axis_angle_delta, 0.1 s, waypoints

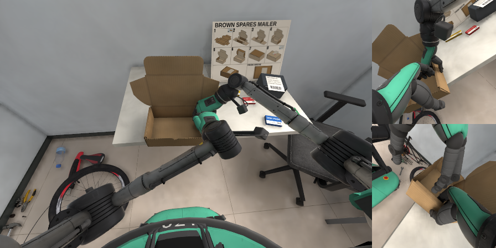R 484 -120 35, 0 1 -100, -9 100 1, 3, tips 14 41 122, 16 59 124, 4 58 124, -13 58 120, -27 57 110. L 391 -113 102, 14 0 -99, -99 0 -14, 80, tips 15 0 124, 21 -94 126, 4 -94 125, -12 -95 122, -27 -94 107. Base. Head -5 48. Camera 119 -7 535, 59 -6 -80, -9 -100 1

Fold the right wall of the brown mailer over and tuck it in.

right position: 1.8 0.0 0.0; rotation: -0.15 -0.43 -0.89 0.1; gripper: 0.0; thumb: 0.5 2.8 -1.5; index: 0.4 -2.2 -0.9; middle: 0.1 -1.1 -0.5; ring: 0.0 0.0 0.0; little: 0.0 0.0 0.0
left position: 1.6 0.6 0.2; gripper: 8.0; thumb: 0.0 0.0 0.0; index: 0.0 0.0 0.0; middle: 0.0 0.0 0.1; ring: 0.0 0.1 0.0; little: 0.0 -0.1 0.0
base: 0.0 0.0 0.0
head: -0.5 0.1
